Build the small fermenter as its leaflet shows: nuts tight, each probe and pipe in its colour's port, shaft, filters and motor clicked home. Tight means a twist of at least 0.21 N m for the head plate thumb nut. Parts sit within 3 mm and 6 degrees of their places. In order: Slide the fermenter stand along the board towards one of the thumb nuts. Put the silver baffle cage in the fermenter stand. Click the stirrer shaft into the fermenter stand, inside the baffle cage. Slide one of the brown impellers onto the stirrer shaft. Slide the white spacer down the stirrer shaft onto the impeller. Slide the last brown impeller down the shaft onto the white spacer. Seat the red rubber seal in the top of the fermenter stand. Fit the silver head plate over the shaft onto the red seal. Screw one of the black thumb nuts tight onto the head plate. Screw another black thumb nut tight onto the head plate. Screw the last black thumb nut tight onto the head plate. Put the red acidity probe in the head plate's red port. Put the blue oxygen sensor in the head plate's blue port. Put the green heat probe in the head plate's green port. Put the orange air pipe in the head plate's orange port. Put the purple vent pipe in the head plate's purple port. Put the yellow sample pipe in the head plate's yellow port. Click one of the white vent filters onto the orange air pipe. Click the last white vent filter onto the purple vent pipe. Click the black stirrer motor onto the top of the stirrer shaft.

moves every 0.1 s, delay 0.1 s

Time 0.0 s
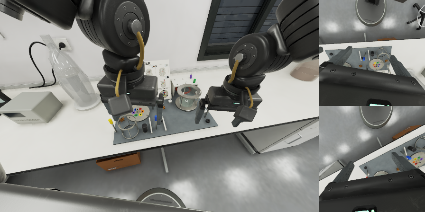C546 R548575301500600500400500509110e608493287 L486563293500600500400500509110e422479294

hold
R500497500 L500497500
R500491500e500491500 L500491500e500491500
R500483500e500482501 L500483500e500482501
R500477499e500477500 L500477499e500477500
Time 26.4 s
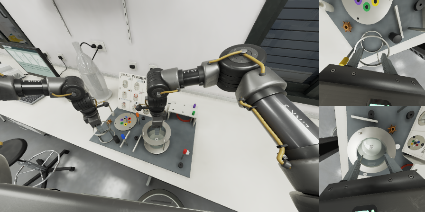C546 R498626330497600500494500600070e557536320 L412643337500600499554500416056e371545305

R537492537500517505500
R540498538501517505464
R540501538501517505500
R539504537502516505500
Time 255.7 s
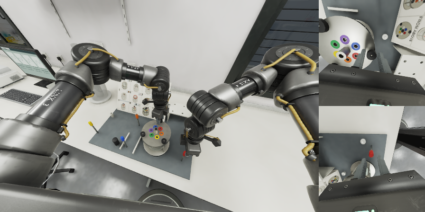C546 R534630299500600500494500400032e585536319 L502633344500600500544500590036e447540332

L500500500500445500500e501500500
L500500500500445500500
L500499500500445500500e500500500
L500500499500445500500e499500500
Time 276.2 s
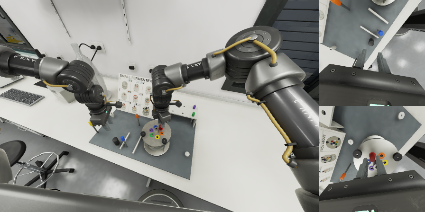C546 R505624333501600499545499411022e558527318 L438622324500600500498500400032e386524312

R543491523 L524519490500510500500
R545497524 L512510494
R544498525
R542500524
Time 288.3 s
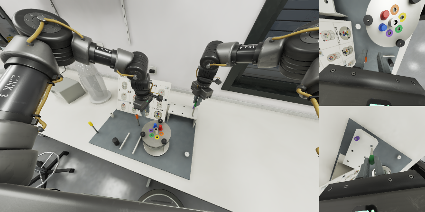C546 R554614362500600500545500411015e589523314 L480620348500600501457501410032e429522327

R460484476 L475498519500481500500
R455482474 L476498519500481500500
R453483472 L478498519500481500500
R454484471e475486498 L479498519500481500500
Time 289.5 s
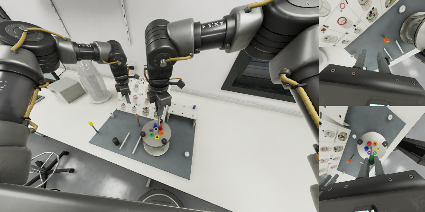C546 R501594328500600500545500411015e559510310 L451617372500600500537500407032e414527326

R479527486 L489498510500490500500
R492531494 L495499506
R499525499
R502513501 L502500501501500501500
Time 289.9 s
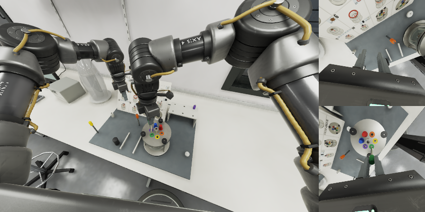C546 R490604321500600500545500411015e549514311 L445616376501600499551499414032e413528327

R501504500
L500499498500500500500
hold
hold
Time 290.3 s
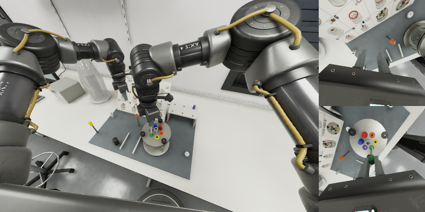C546 R490606321500600500545500411015e549517313 L445616376500600500551500414032e413528327

hold
hold
hold
L500499500
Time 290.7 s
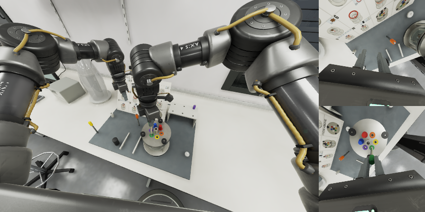C546 R490606321500600500545500411015e549517312 L445616376500600500551500414032e413528326

hold
R500502500
R501506500
R501508501
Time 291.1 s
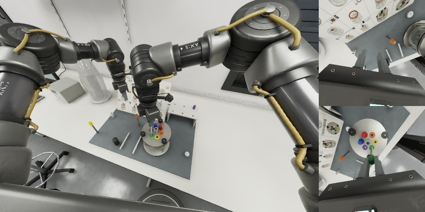C546 R490606321500600500545500411015e549517313 L445616376500600500551500414032e413528327

R501507501
R501506500
R500506500
R500504500
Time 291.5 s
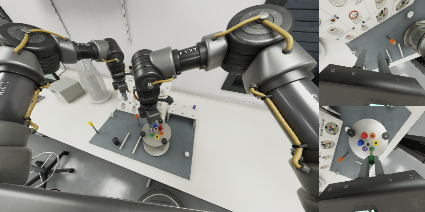C546 R491610322500600500545500411015e549519313 L445616376500600500551500414032e413528327

R500502500
hold
hold
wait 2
R500509500
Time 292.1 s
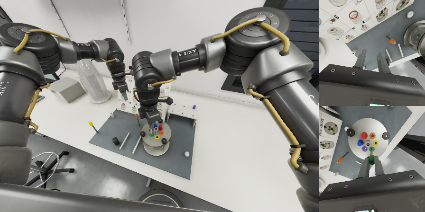C546 R491611322499600499545500411015e549520314 L445616376500600500551500414032e413528327

R500519500
R500528500
R500531500
R500531499e495519505
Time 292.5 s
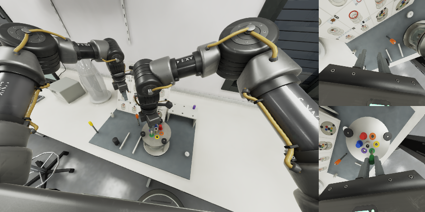C546 R491618322500600500545500411015e548525316 L445616376500600500551500414032e413528327

R500528499
R500520499
R500512499500500500514
R500504500500500500507
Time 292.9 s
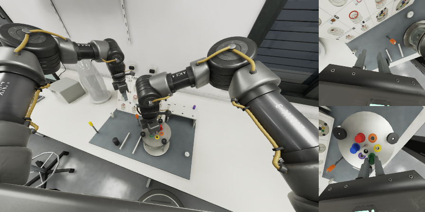C546 R491630321500600500545500411015e546533317 L445616376500600500551500414032e413528327

R500501500
hold
hold
hold
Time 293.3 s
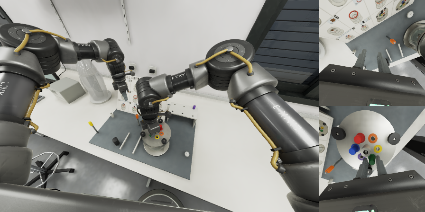C546 R490631321500600500545500411022e546534318 L445616376500600500551500414032e413528327

hold
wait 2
R500489499 L506503494500502500500
R501478501500501500500 L512508488500505500500
R511474508500502500500 L520514480500508500500
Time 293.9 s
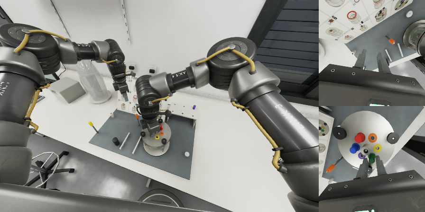C546 R490629321500600499545500411022e546533317 L446617376500600500550500414032e413528327

R523476516500503500500 L527517474500511500500
R535484525500504500500 L531519472500512500500
R542493531500504500510 L530519474500512500500
R545498535500504500500 L523516480500509500500
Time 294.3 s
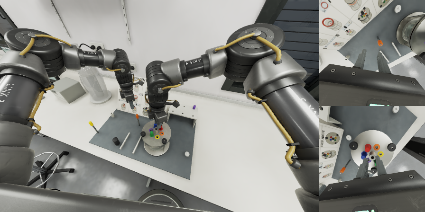C546 R501620330500600500540500409022e555527318 L458625365500600500535500406032e415531328

R543499535500504500500 L515510487500506500500
R542499534500505500500 L507505493
R541498533500505499500 L502501497
R542499534501504499500e520500497
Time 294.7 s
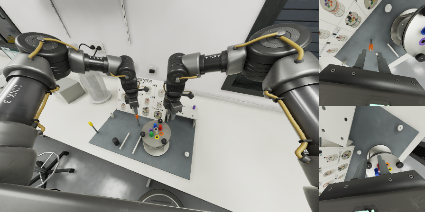C546 R519619345499600499534500406032e569527318 L464629360499600500528500404032e417533329

R542500534501504500500e517500497
R543502534500504500500 L500500500500501500500
R543504533500504500500
R544508533501504500500
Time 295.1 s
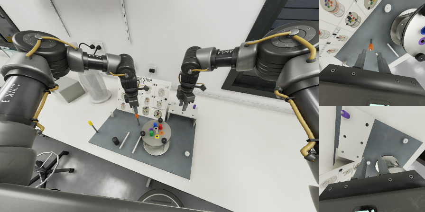C546 R537618360500600499529499404032e577526317 L464627360500600500527501404032e417532329

R541509533501504500500 L500500500
R540510533500505499500
R538512531500504499500
R530510524501503499500
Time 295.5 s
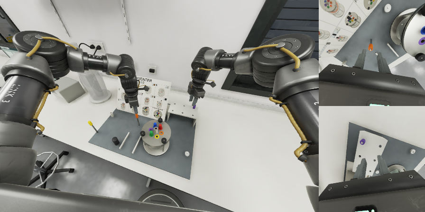C546 R555622374500600499523499403032e579532319 L464627360500600500527500404032e417532329

R521507517
R511503508501501500500
hold
hold
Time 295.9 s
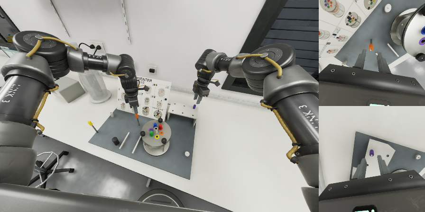C546 R563625380500600500520500402032e577537320 L464627360500600500527500404032e417532329

R499499500
L500501500
L500508502
L500515503
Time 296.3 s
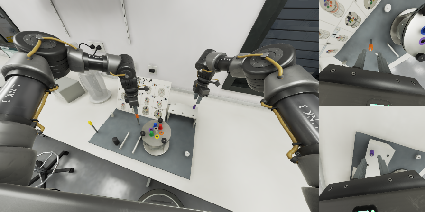C546 R563625380500600500520500402032e577537320 L464627360500600500527500404032e417532329

L500518502
L500516501
L500515500
L500514500
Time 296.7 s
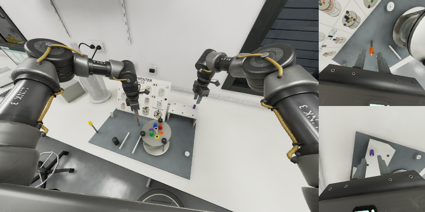C546 R563625380500600500520500402032e577537320 L464634360500600500527500404032e418537330

L500514500
L499512500
L499507500
hold
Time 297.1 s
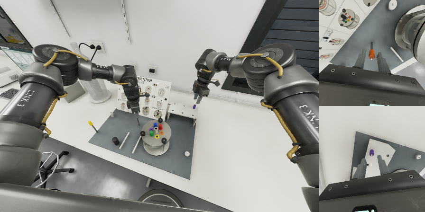C546 R563625380500600500520500402032e577537320 L464640361500600500527500404032e419541331

hold
L500499499500500500468
hold
L500500500
hold
